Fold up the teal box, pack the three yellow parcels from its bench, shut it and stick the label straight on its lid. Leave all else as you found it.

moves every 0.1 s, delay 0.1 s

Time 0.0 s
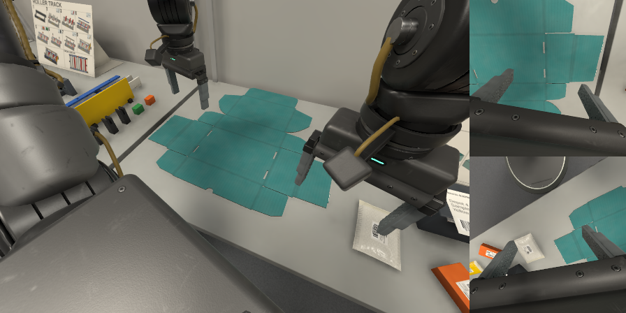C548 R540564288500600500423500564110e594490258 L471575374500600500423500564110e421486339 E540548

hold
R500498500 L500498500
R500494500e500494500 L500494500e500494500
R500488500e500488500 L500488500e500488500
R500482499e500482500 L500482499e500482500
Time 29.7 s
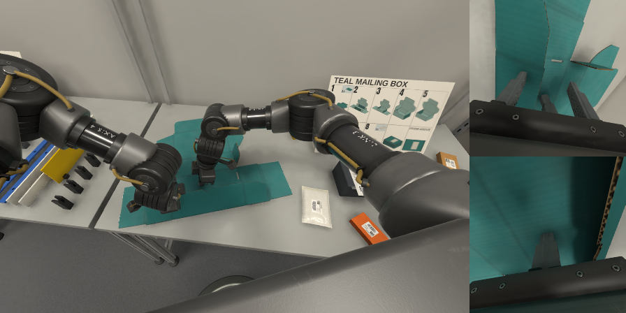C552 R471660345474597495523501403000e547576345 L453645330489587548480450585069e418545316 E486552

L508491464487500498500e504483499
L509501463488500498500
L507509466
L505509477
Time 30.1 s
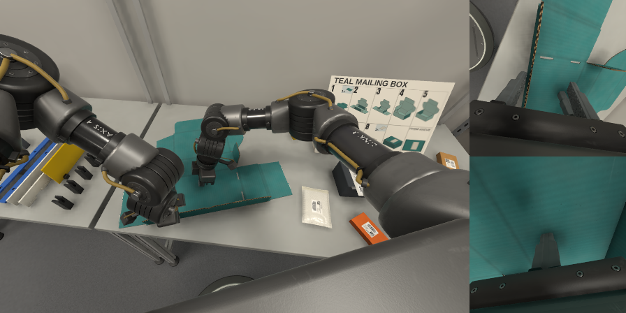C552 R471660345475597495523501403000e547576345 L456643316491592537479462590069e423538316 E486552

hold
L501501499
hold
hold
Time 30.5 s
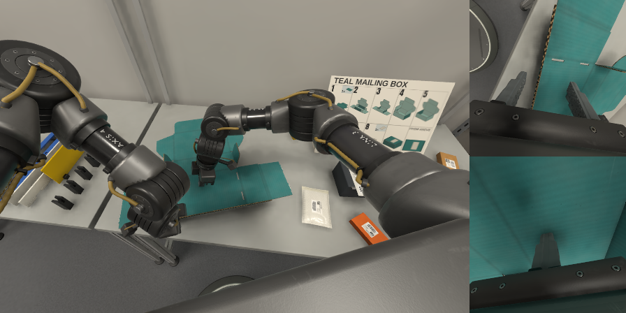C552 R471660345474597495523501403000e547576345 L457644311491593537479462590069e428541317 E486552

R512494500500500498520 L496500499497500499490
R525483502500500496500 L491501497495500499500
R535469505501501495500 L488501496494500498500
R542462504501501494539e531467510 L487501495493501498500
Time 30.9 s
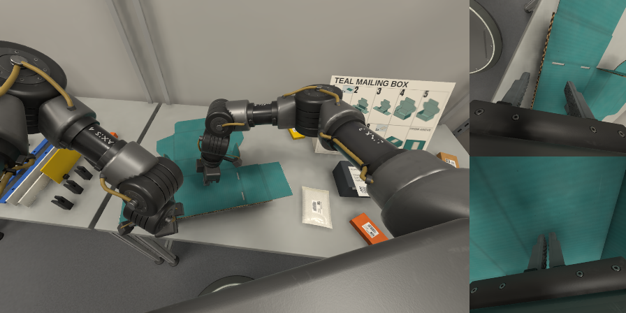C552 R478655345478597495523500403014e550574345 L455645310492594532479467592059e423541316 E486552

R547461500501500494500e531455510 L487501495492501498500
R550464494501500493500e532450507 L486501494492501498485
R552474481501501493500e529454504 L484501493491501498500
R552483469501501493500e525462501 L483501493490501498500e479500493
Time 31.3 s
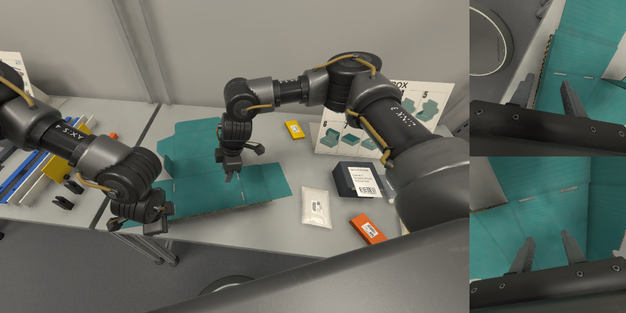C552 R497641344486599498522501402045e563558349 L449646308495598522479478595044e409542313 E486552

R552488462501500492500e520467499 L484502494490500498500e470498487
R550490462500500493500e515475497 L485500496491500497500
R546501464500501493500 L486501495492500498500
R538512470500501494500e505502499 L488501496494501499500
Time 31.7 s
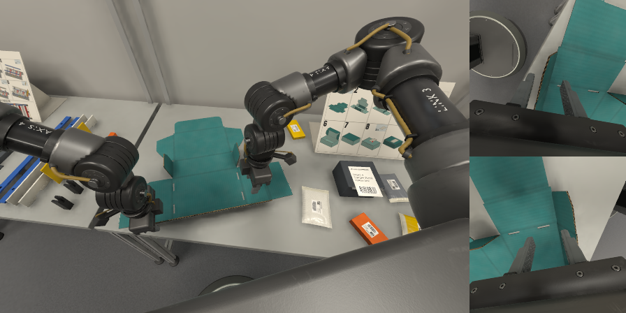C552 R518636330496600500521501402045e572544349 L442646306498600508479492597044e396541308 E486552

R525525481e497508500 L490501497494501499500
R511529492500500499460 L492500498495500498460
R503520498500500499460 L494500499497500499460
R500507500500500499460 L498501499499500500460
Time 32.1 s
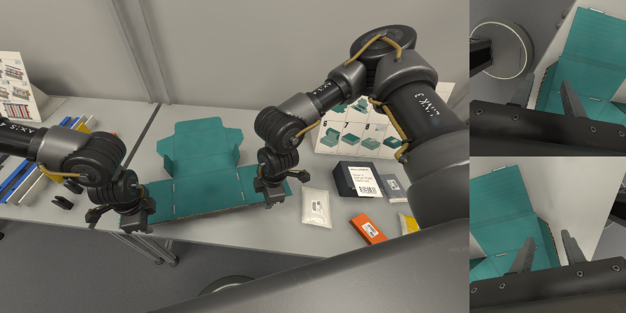C552 R527646323500600500520500402045e573547349 L438646305500600500480500598042e389540304 E486552

R500500500500500500460 L500500499500500500465
hold
hold
hold
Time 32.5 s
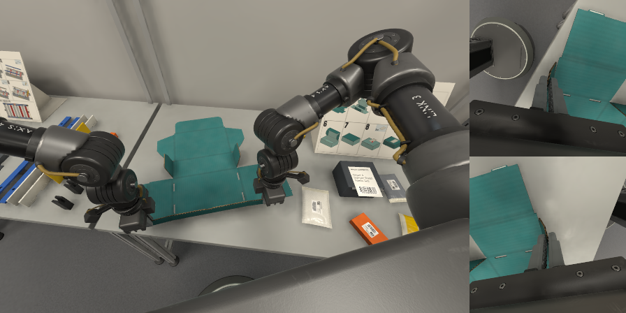C552 R527646323500600501520501402005e573549350 L438646305500600500480500598004e389540304 E486552

hold
hold
hold
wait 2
R499502501499496500500 L500504500499504500500
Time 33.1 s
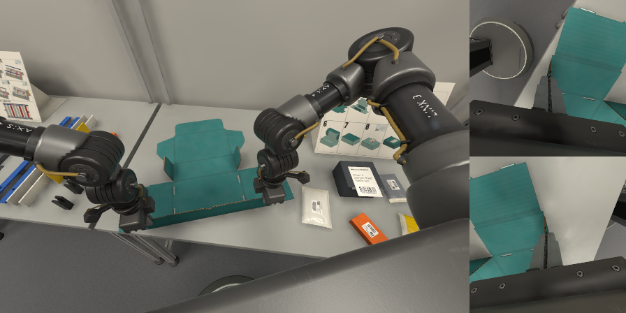C552 R527646323500600501519501402002e573548350 L438645305500600501479499598002e389540304 E486552

R496502510499482500500 L499504510499518500500
R492502520499466500500 L498504521498534500500
R487502526499458500500e498496500 L500504528499542500500e508498504
R484503527500456500500e491495501 L503504530500543500500e511498506
